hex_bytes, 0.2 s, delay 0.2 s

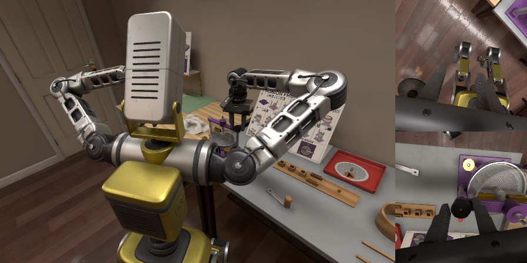R 125 441 703, 0 100 0, -86 0 51, 37. L -238 381 694, 0 100 0, 94 0 -35, 48. Base. Camera 704, -5 54 84, 100 10 0

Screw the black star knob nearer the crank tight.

8018047F97FC7F52ADAB0800800800800800800905800800800
